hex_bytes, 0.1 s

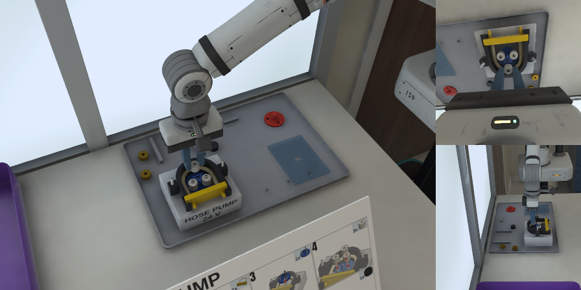R -58 688 561, 0 100 0, -92 0 -39, 18. Camera 794, -1 75 66, 100 1 0

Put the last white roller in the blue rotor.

8027FC812800800800E3D
